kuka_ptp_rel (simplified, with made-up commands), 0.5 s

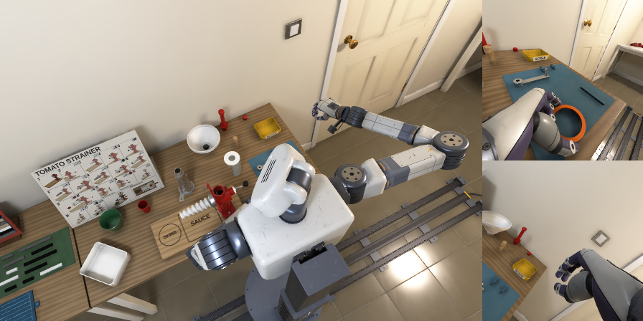R joints 80 101 -96 126 48 -21 40, 476 -397 1124, 37 8 -93, 91 19 38, 8, tips 15 35 125, 23 59 125, 6 59 125, -10 40 66, -22 39 60. L joints 18 15 -74 87 14 -24 68, 342 -166 817, -26 -65 -71, -93 37 0, 52, tips 15 0 125, 15 -90 126, 7 -44 67, -9 -40 60, -21 -39 54. Torso joints 840. Base. Camera -215 212 2270, 48 -16 -86, -43 -90 -7

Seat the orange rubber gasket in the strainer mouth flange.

R: PTP_REL {A1 -0.02, A2 0.07, A3 0.05, A4 0.05, A5 0.09, A6 0.01, A7 -0.08}
R: GRIP(8.7)
L: PTP_REL {A1 -2.68, A2 2.37, A3 7.82, A4 19.01, A5 -4.86, A6 -20.69, A7 9.02}
L: GRIP(36.9)
L: SET_thumb({thumb_x 1.3, thumb_y -0.5, thumb_z 0.1})
L: SET_middle({middle_x 0.0, middle_y 0.0, middle_z -2.4})
L: SET_ring({ring_x -0.9, ring_y -0.9, ring_z -1.2})
L: SET_little({little_x -0.6, little_y -1.0, little_z -2.4})
